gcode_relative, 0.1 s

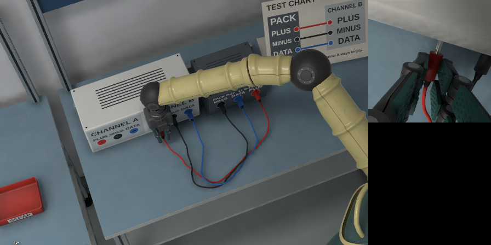R 856 45 65, 0 0 -100, -39 -92 0, 15. Camera -40 609 1850, 42 -31 -85, -68 -73 -7

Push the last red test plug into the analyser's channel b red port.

G91 G1 X2.3 Y-0.8 Z-0.1 A0.0 B0.0 C0.0 S0.3
